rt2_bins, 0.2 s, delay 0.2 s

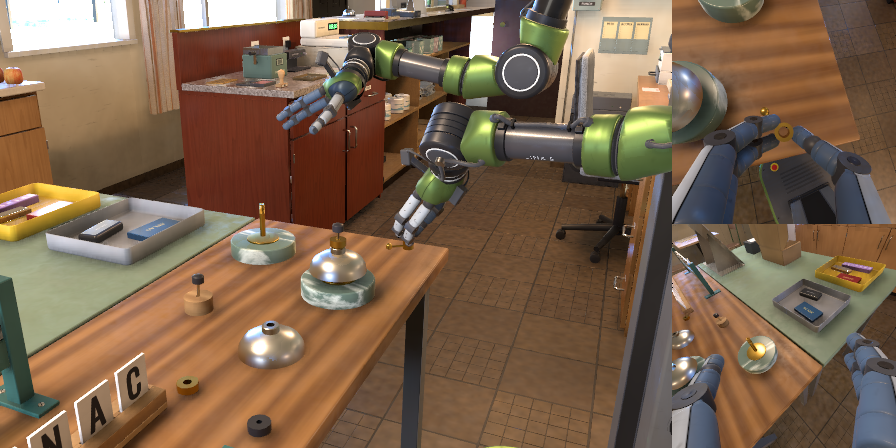R 590 -145 214, 61 58 -54, 65 -76 -7, 126, tips 0 -75 146, 12 74 147, -12 74 147. L 342 27 70, 43 -22 -87, -45 -89 0, 11, tips 0 16 145, 12 -13 147, -12 -11 146. Camera 216 1053 465, 23 -91 -35, -97 -24 0

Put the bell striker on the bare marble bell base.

0 128 128 128 128 128 128 0 128 128 128 128 128 128 128 128 128 128 128 128 128 128 128 255 128 128 128 128 129 127 128 129 127
